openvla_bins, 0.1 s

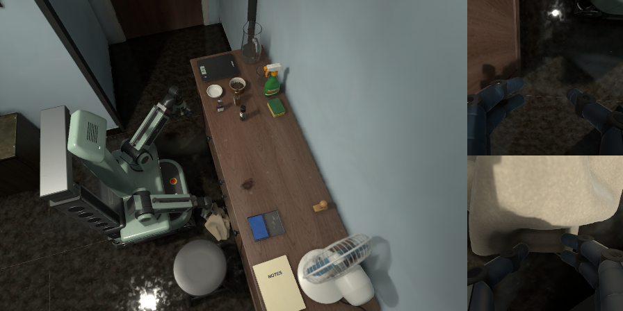R -184 406 2143, -5 44 90, -55 74 -39, 38, tips 0 -28 146, 12 27 147, -12 27 147. L -336 -268 1981, 3 42 91, -96 27 -9, 51, tips 0 35 145, 12 -33 146, -12 -34 146. Camera 2134, 0 -45 -89

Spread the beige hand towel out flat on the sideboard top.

128 128 128 128 128 128 77 128 128 128 128 128 128 128 128 128 128 128 128 128 128 128 103 128 128 128 128 128 128 128 128 128
